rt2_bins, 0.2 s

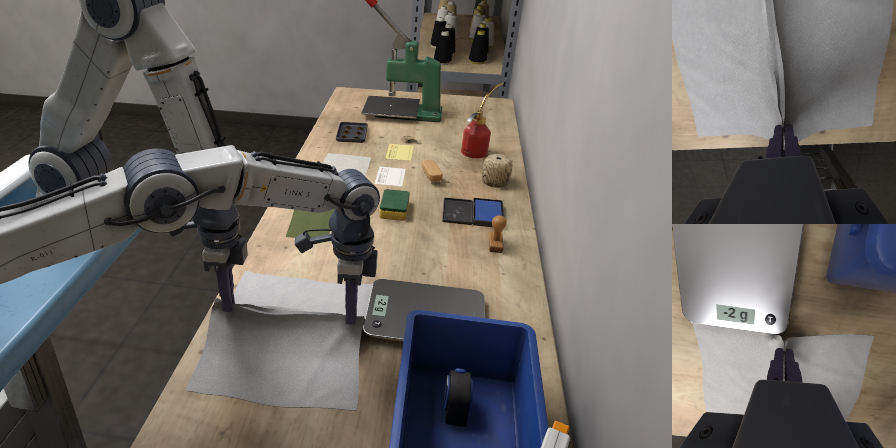R 780 157 957, 0 0 -100, 5 -100 0, 2. L 556 147 957, 0 0 -100, 5 -100 0, 2. Camera 903 -640 1651, -16 83 -53, 98 19 0

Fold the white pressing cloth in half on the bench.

0 123 120 159 128 127 112 251 125 133 159 128 128 113 255
